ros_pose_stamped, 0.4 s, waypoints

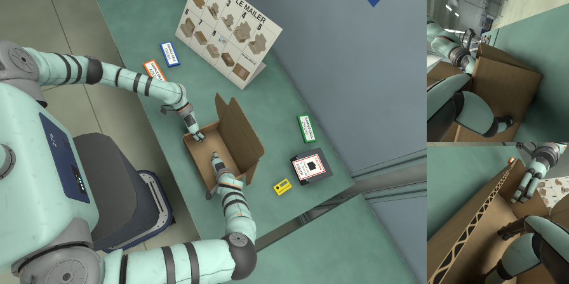R 454 -91 11, 18 1 -98, 13 99 4, 81, tips 11 -11 102, 17 87 105, 3 87 104. L 446 61 32, 40 -25 -88, 9 97 -23, 17, tips 14 -26 104, 17 -66 106, 2 -45 96. Base. Camera 231 -233 971, 25 24 -94, 89 -44 12
right_pose: {position: {x: 0.4536, y: -0.0915, z: 0.0109}, orientation: {x: 0.067, y: 0.994, z: 0.013, w: 0.091}}
right_gripper: {position: 0.0806}
right_thumb: {thumb_x: 0.0107, thumb_y: -0.0114, thumb_z: 0.1023}
right_index: {index_x: 0.0173, index_y: 0.0870, index_z: 0.1049}
right_middle: {middle_x: 0.0031, middle_y: 0.0873, middle_z: 0.1045}
left_pose: {position: {x: 0.4458, y: 0.0607, z: 0.0322}, orientation: {x: 0.020, y: 0.970, z: -0.123, w: 0.211}}
left_gripper: {position: 0.0173}
left_thumb: {thumb_x: 0.0142, thumb_y: -0.0257, thumb_z: 0.1036}
left_index: {index_x: 0.0174, index_y: -0.0661, index_z: 0.1058}
left_middle: {middle_x: 0.0023, middle_y: -0.0451, middle_z: 0.0963}
base: {forward: 0.0000, left: 0.0000, turn_left: 0.000}

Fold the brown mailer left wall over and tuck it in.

right_pose: {position: {x: 0.4538, y: -0.0936, z: -0.0003}, orientation: {x: 0.067, y: 0.994, z: 0.007, w: 0.088}}
right_thumb: {thumb_x: 0.0128, thumb_y: -0.0084, thumb_z: 0.1036}
right_index: {index_x: 0.0182, index_y: 0.0861, index_z: 0.1052}
right_middle: {middle_x: 0.0031, middle_y: 0.0870, middle_z: 0.1055}
left_pose: {position: {x: 0.4456, y: 0.0600, z: 0.0166}, orientation: {x: 0.020, y: 0.969, z: -0.126, w: 0.214}}
left_gripper: {position: 0.0027}
left_thumb: {thumb_x: 0.0175, thumb_y: -0.0416, thumb_z: 0.0979}
left_index: {index_x: 0.0174, index_y: -0.0659, index_z: 0.1058}
left_middle: {middle_x: 0.0040, middle_y: -0.0381, middle_z: 0.0913}
